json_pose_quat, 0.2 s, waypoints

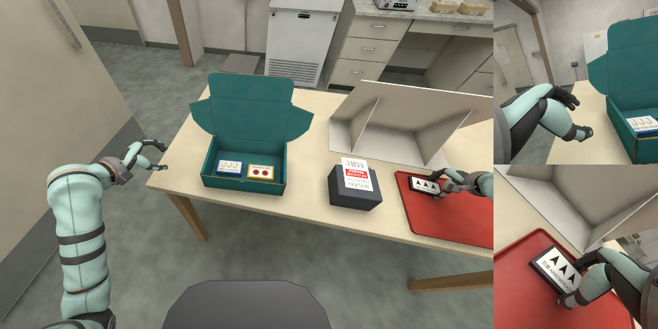R 452 -611 796, 0 0 -100, 95 -33 0, 53, tips 13 5 105, 18 71 106, 4 71 106. L 479 233 922, 34 -58 -74, -94 -20 -27, 44, tips 12 -11 104, 18 -68 105, 3 -68 105. Base. Head 0 45. Camera 152 -1 1333, 59 0 -81, 0 -100 0
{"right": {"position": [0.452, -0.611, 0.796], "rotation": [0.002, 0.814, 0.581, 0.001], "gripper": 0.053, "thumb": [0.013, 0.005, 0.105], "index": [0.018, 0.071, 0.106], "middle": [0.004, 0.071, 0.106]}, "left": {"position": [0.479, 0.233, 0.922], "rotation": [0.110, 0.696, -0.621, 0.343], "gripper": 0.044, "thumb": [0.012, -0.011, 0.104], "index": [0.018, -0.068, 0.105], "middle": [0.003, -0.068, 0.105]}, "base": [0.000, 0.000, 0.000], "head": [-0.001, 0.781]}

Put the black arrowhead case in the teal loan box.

{"right": {"position": [0.452, -0.611, 0.821], "rotation": [0.001, 0.814, 0.581, 0.000], "gripper": 0.037, "thumb": [0.014, 0.024, 0.103], "index": [0.017, 0.060, 0.105], "middle": [0.004, 0.068, 0.105]}, "left": {"position": [0.479, 0.232, 0.922], "rotation": [0.111, 0.695, -0.623, 0.342], "thumb": [0.013, -0.011, 0.104]}}
